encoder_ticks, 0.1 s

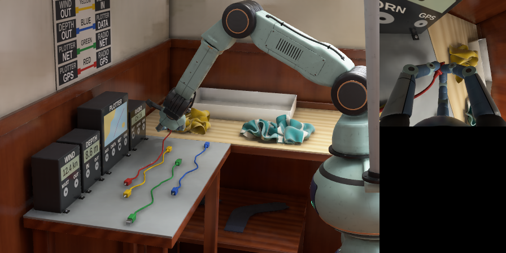R joints 12 50 91 80 -43 23, 597 -306 883, 34 -77 -55, -68 -60 42, 6, tips 0 -15 145, 4 2 140, -12 8 145. Torso joints 280. Base. Camera 15 1644 1487, 24 -93 -29, -97 -26 2
2181,2617,3085,2956,1562,2308,6,0,-15,145,4,2,140,-12,8,145,280,0,0,2048

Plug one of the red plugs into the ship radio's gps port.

2205,2586,3151,2769,1606,2401,0,0,-1,138,-2,0,137,4,-8,133,280,0,0,2048
